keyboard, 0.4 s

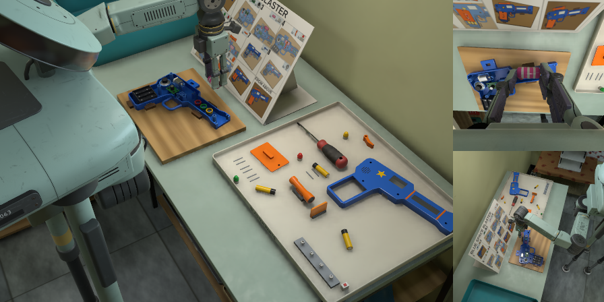R -57 881 1169, 0 100 0, 54 0 -84, 42. Base. Camera 1004, -2 71 71, 100 3 0

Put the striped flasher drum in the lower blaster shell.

> a63 f23 w38 q7 x11
